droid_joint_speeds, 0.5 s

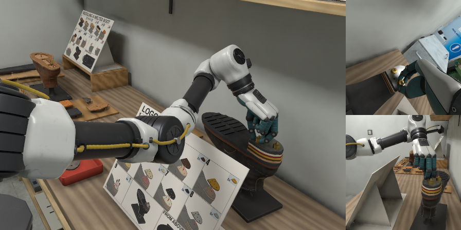R joints 56 28 49 -22 -106 83, 498 -590 237, 0 0 -100, -39 -92 0, 10, tips 15 34 125, 24 60 125, 5 58 125, -10 43 56, -22 42 51. Torso joints 405. Base. Camera -270 -427 658, 89 9 -44, 12 -99 4

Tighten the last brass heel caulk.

[-0.70, 0.46, 1.03, 1.08, 0.45, -1.18, 0.78, -0.002, -0.027, 0.005, 0.001, 0.015, 0.002, 0.000, 0.015, 0.002, 0.000, 0.000, 0.000, 0.000, 0.000, 0.000, 0.000, 0.000, 0.000, 0.000]
